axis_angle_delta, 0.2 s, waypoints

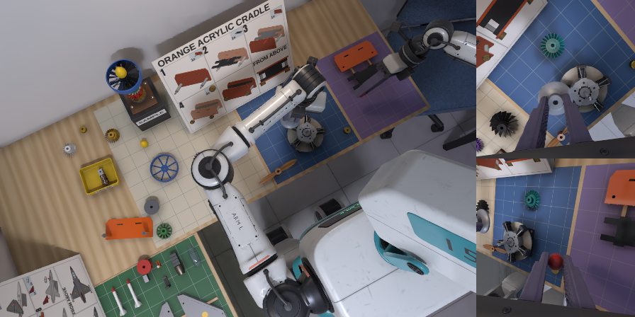R 418 -273 126, -1 50 -87, 1 -87 -50, 25. L 444 -35 132, 0 0 -100, -58 -81 0, 25. Base. Camera 228 259 1124, 17 -9 -98, -45 -89 0

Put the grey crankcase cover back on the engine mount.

right position: 0.0 0.0 0.0; gripper: 0.0
left position: -1.8 -1.4 0.0; rotation: -0.01 -0.01 -1.00 4.0; gripper: 0.0
base: -0.1 0.0 0.0
